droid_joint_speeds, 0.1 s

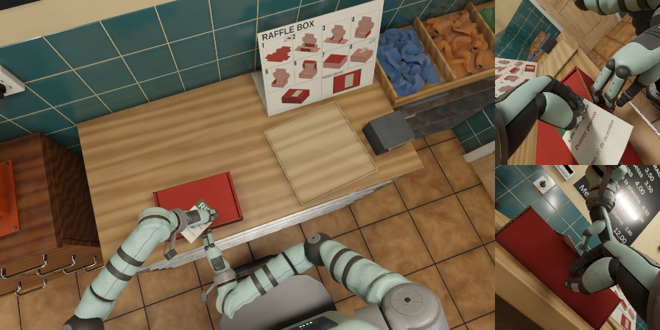R joints 41 -3 -92 89 82 131 -133, 352 118 45, 77 0 -64, 64 0 77, 12, tips 13 29 105, 18 50 105, 3 57 107. L joints 41 51 -43 112 103 -78 -9, 398 116 84, 1 -1 -100, -9 100 -1, 0, tips 15 -41 97, 17 -49 102, 4 -59 103. Torso joints 310. Base. Camera 251 31 1010, 28 -10 -95, -33 -94 1

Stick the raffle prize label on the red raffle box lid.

[0.00, 0.00, 0.00, 0.00, 0.00, 0.00, 0.00, 0.82, 0.000, 0.000, 0.000, 0.000, 0.000, 0.000, -0.005, -0.017, -0.002, 0.00, 0.00, 0.00, 0.00, 0.00, 0.00, 0.00, 0.61, -0.010, 0.138, 0.036, 0.002, -0.090, 0.020, 0.000, -0.053, 0.021, 0.000, 0.000, 0.000, 0.00]
